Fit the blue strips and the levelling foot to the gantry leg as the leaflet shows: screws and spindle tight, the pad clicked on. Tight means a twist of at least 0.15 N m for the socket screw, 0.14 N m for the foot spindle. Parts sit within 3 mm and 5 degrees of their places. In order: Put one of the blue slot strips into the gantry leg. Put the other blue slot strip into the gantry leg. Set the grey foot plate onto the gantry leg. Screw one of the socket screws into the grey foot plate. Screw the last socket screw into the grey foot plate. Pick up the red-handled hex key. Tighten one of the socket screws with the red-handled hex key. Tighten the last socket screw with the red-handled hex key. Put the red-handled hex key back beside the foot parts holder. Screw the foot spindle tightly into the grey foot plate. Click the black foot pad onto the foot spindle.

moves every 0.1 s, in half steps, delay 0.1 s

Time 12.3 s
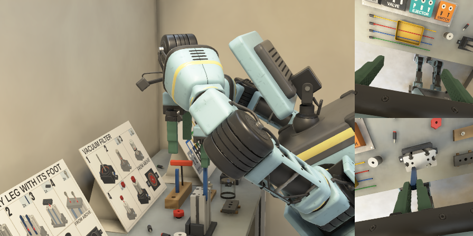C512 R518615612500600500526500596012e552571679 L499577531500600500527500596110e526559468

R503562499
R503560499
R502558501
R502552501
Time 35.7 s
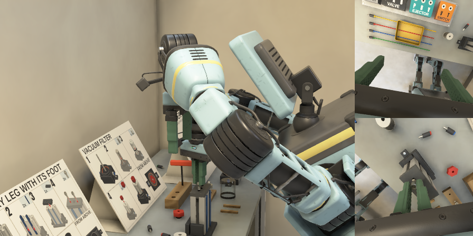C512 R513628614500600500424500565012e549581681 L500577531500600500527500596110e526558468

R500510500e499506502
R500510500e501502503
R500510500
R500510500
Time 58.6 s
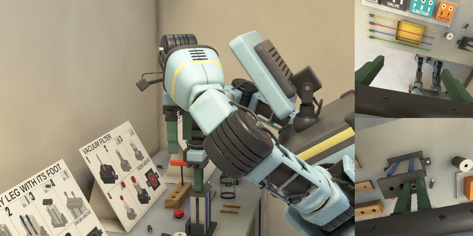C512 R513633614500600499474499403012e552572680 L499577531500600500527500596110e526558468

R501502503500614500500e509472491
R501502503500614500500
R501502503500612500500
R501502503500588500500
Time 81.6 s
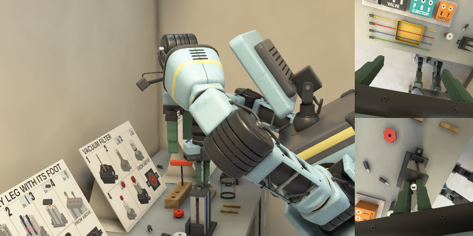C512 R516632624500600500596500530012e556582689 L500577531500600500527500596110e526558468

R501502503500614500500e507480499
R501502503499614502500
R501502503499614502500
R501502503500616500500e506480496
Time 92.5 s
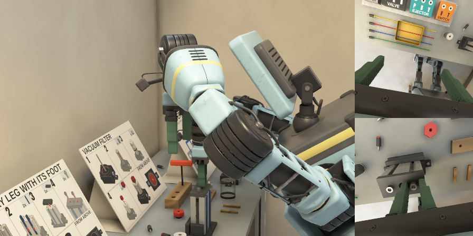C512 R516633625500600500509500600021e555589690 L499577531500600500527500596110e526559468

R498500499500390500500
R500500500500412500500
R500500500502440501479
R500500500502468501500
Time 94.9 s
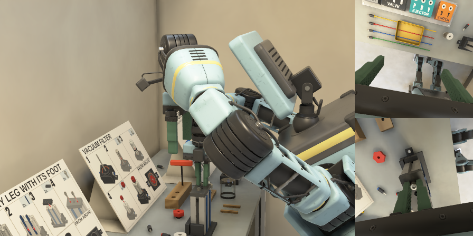C512 R516633624500600500589500455012e556581689 L499577531500600500527500596110e526558468

R501502503499616502500
R501502503500616500500
R501502503500614500500e506480496
R501502503500614500500
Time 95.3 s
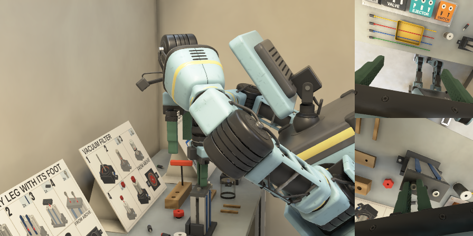C512 R516633624500600500522500402012e557578689 L499577531500600500527500596110e526558468

R501502503498614499500e507476494
R501502503498616499500
R501502503500614500500
R501502503500614500500
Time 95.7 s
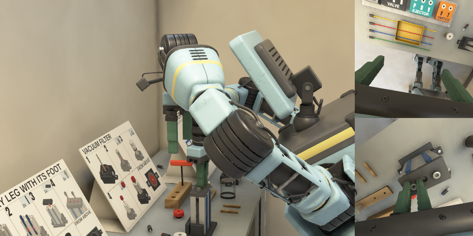C512 R516633624500600499439499421012e559572688 L500577531500600500527500596110e526558468

R501502503500616500500e507474490
R501502503500610500500
R501502503500588500500
R501502503500560500515
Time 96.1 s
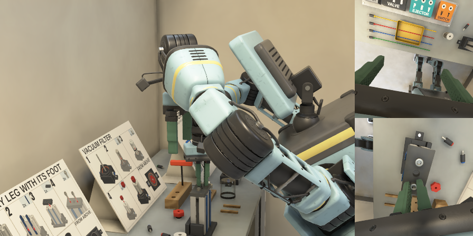C512 R516633624500600500400500493012e560567686 L499577531500600500527500596110e526558468

R501502503500532500509
hold
hold
R498498499500496500500
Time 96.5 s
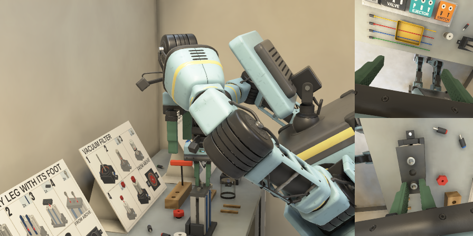C512 R516633625500600500401500514021e561566686 L499577531500600500527500596110e526558468

R498498499500478500500
R500500500500454500500
R500500500503422499500e496512505
R500500500503396499500
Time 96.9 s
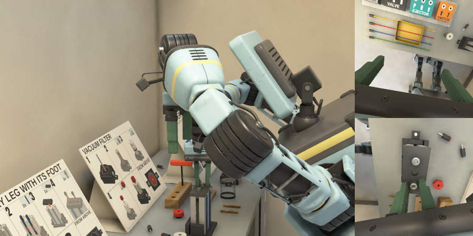C512 R516633625500600500401500488021e561567686 L499577531500600500527500596110e526558468

R501500498500386500500
R500502500500386500500e494524508
R500502500500386500500
R500500500502386501500
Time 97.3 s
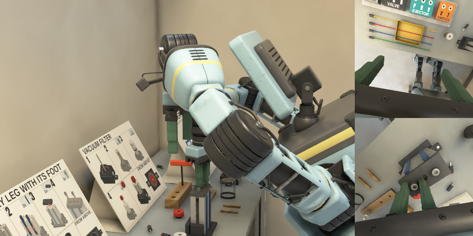C512 R516633625500600500445500417021e559572688 L499577531500600500527500596110e526558468

R500500500503386499500e494518504
R500500500501384498500
R500500500500384500500
R500500500500386500500e497514503
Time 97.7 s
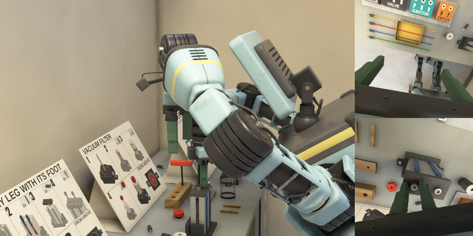C512 R516633625500600500529500404021e558577689 L499577531500600500527500596110e526558468

R500500500500386500500
R501500498500386500500
R500500500502386501500
R500500500502386501500e496514500
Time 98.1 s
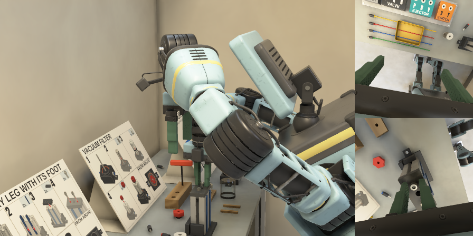C512 R516633624500600500592500462021e557581690 L499577531500600500527500596110e526558468

R500500500501384498500
R500500500501384498500
R500502500500386500500e496516500
R500502500502386501500
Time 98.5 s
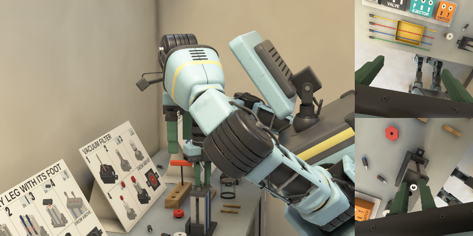C512 R516633625500600500588500547021e555585690 L499577531500600500527500596110e526558468

R500500500502384501500
R501500498501384498500e495512498
R501500498501386498500
R500500500500386500500
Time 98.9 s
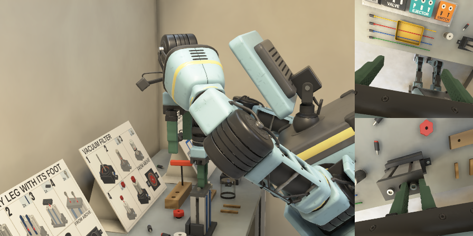C512 R516633624500600500520500598021e555589690 L499577531500600500527500596110e526558468

R500500500500384500500e496512498
R500500500502390501500
R500500500502412501500
R500500500500438500479
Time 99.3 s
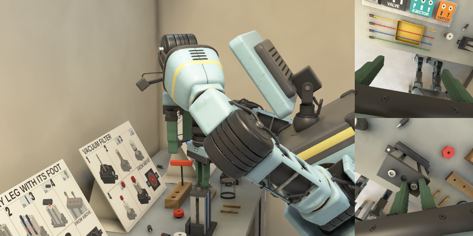C512 R516633624500600500440500580021e554592690 L499577531500600500527500596110e526558468

R500500500500468500500
hold
hold
hold
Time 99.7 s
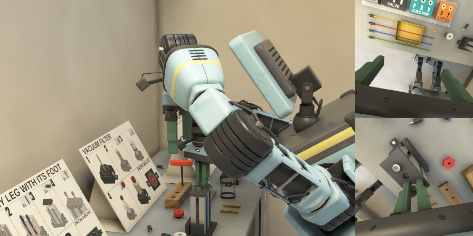C512 R516633625500600500425500566012e554593690 L499577531500600500527500596110e526558468

hold
R500500500500522500500
R500500500500548500500e502490501
R500500500500578500500
R500500500500604500500e503484499
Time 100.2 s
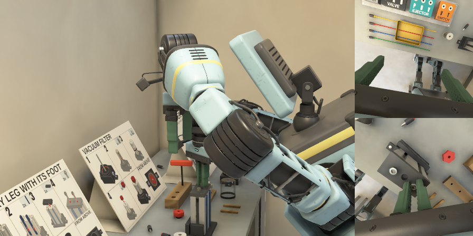C512 R516633625500600500444500583012e554592690 L500577531500600500527500596110e526558468

R500500500498614499500
R500500500498614499500e505486502
R500500500497614501500
R500500500499616502500
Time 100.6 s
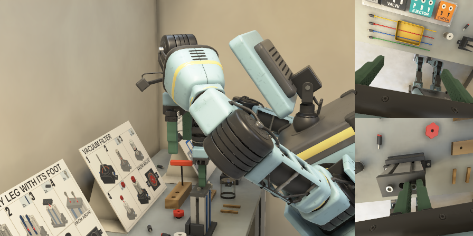C512 R516633624500600500526500596012e554589690 L499577531501600500527500596110e526558468

R500500500500616500500e504482500
R500500500498614499500
R499500502499614502500
R499500502499614502500e508478501
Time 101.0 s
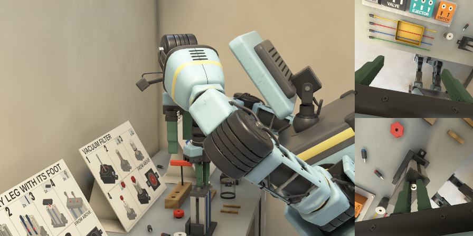C512 R516633624500600500591500541012e555586690 L499577531500600500527500596110e526559468

R501500503500616500500
R501500503500616500500
R501500503500614500500
R501500503500614500500e507478499
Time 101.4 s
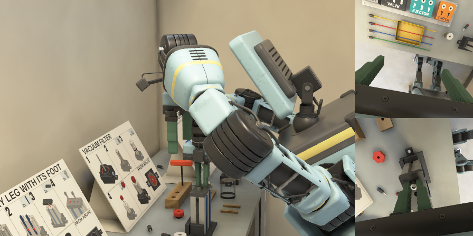C512 R516633624500600500589500455012e556582689 L499577531500600500527500596110e526558468

R501500503500616500500
R501500503500616500500
R501500503500614500500e506480496
R501500503500614500500
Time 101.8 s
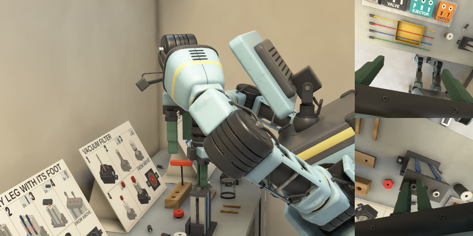C512 R516633624500600500532500405012e557578689 L499577531500600500527500596110e526558468

R502500501500616500500
R501500503499614502500e509474495
R502500501499614502500
R501500503500616500500
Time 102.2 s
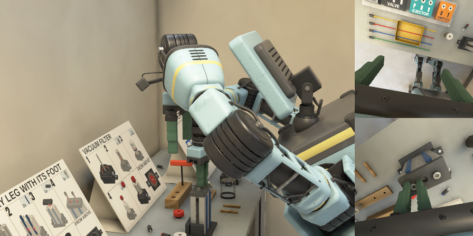C512 R516633624500600500439500421012e559573688 L499577531500600500527500596110e526558468

R501500503498614499500e506478492
R501500503500610500500
R501500503500588500500
R501500503500560500514
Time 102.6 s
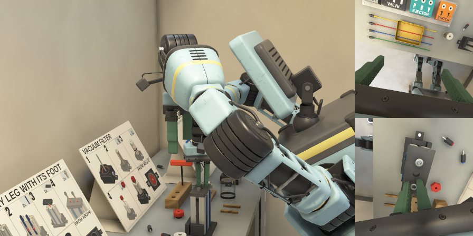C512 R516633624500600500400500493012e560568686 L499577531500600500527500596110e526558468

R501500503500532500509
hold
hold
hold
